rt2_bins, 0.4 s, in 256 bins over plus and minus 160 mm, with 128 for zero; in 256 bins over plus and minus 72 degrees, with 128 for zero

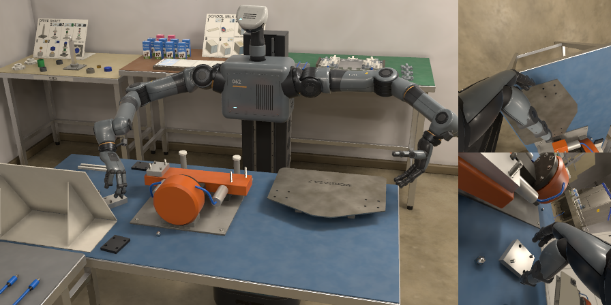R 622 -405 58, 26 -19 -95, 57 82 0, 74, tips 17 2 124, 28 92 125, 6 92 125, -13 40 67. L 437 580 160, 41 -88 -26, 11 -24 97, 96, tips 17 13 122, 29 -106 123, 6 -107 125, -18 -107 121. Base. Camera 2174 515 990, -87 -27 -41, -28 96 -3

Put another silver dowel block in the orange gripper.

0 129 127 117 128 128 128 58 128 128 128 128 128 128 128 128 128 128 128 128 128 128 128 128 128 128 0 128 128 128 128 128 128 128 128 128 128 128 128 128 128 128
